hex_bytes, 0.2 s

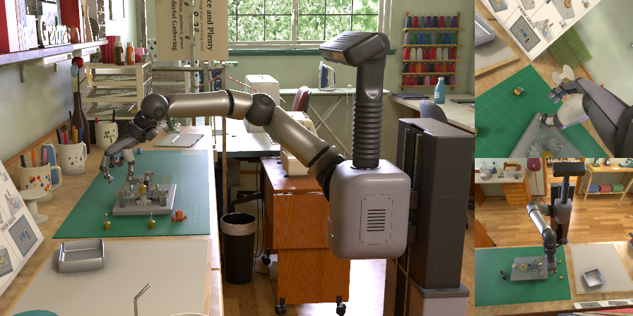R -302 374 1342, 1 100 0, -100 1 -6, 32, tips 12 17 105, 20 62 106, 5 62 105, -9 34 55. Base. Camera 496, 0 23 97, 100 0 0

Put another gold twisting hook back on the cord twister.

9588C5952800800800987800800800800800800800800800800800800800800800
